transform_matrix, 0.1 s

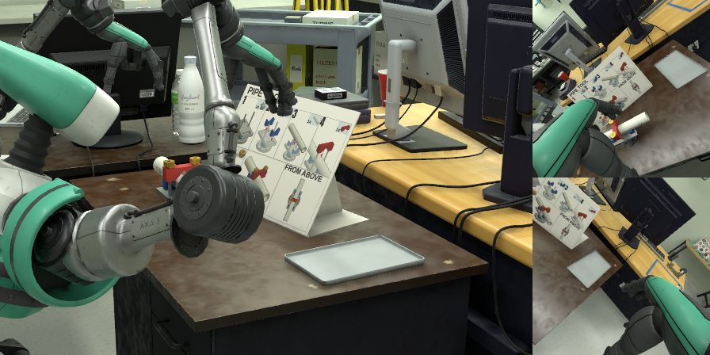R 429 -286 385, 0 0 -100, 100 0 0, 96, tips 15 -12 123, 21 106 124, 4 106 125, -13 107 122, -28 104 102. L 474 140 357, 0 0 -100, -99 13 0, 96, tips 15 10 124, 24 -103 125, 6 -104 125, -10 -40 66, -21 -39 60. Base. Camera -452 -1378 700, 62 73 -29, 77 -64 0
right matrix: 0.000 1.000 0.000 0.429 1.000 0.000 0.001 -0.286 0.001 0.000 -1.000 0.385; gripper: 0.096; thumb: 0.015 -0.012 0.123; index: 0.021 0.106 0.124; middle: 0.004 0.106 0.125; ring: -0.013 0.107 0.122; little: -0.028 0.104 0.102
left matrix: -0.126 -0.992 -0.002 0.474 -0.992 0.126 0.003 0.140 -0.003 0.002 -1.000 0.357; gripper: 0.096; thumb: 0.015 0.010 0.124; index: 0.024 -0.103 0.125; middle: 0.006 -0.104 0.125; ring: -0.010 -0.040 0.066; little: -0.021 -0.039 0.060
base: 0.000 0.000 0.000

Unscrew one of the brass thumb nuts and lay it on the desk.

left matrix: -0.294 -0.956 0.000 0.502 -0.956 0.294 -0.001 0.162 0.001 0.000 -1.000 0.335; gripper: 0.086; thumb: 0.015 0.002 0.124; index: 0.024 -0.097 0.125; middle: 0.006 -0.096 0.125; ring: -0.010 -0.040 0.067
